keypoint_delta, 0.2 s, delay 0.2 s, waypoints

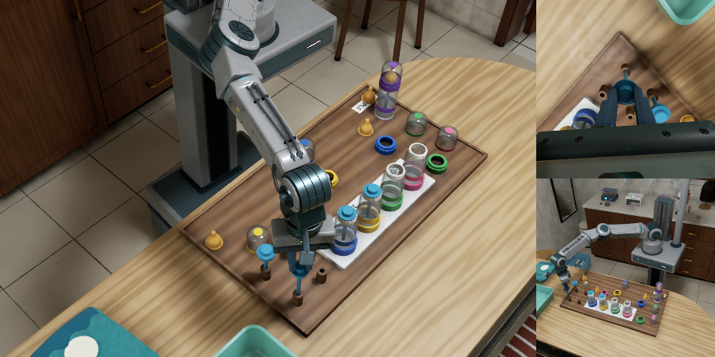R 75 1108 745, 0 100 0, -99 0 -11, 21. Base. Camera 1260, 1 76 65, 100 -1 0

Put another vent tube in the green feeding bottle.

R526420531490500496508499498 B500500500
